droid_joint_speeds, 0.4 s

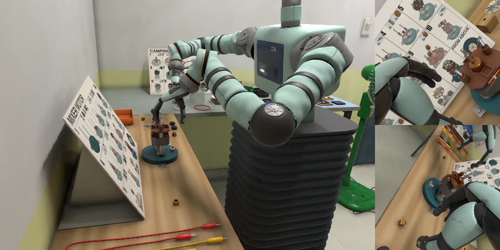R joints 49 75 -43 127 107 -63 -3, 401 -170 147, 5 1 -100, 24 97 2, 23, tips 12 14 105, 13 63 105, 5 37 63. L joints 57 46 -45 125 76 -114 100, 470 107 159, 1 0 -100, -98 18 -1, 64, tips 13 -1 105, 20 -78 106, 5 -78 105. Torso joints 230. Base. Camera 594 889 452, -21 -91 -36, -98 21 4

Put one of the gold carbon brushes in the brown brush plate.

[-0.07, -0.37, -0.13, -0.34, 0.12, -0.14, -0.88, 0.79, 0.000, 0.001, -0.001, 0.000, -0.003, -0.001, -0.001, 0.000, -0.003, -0.44, 0.48, 0.50, 0.22, 0.22, 0.70, -1.24, 0.21, 0.000, 0.000, 0.000, 0.000, 0.000, 0.000, 0.000, 0.000, 0.000, 0.003, 0.000, 0.000, 0.000]
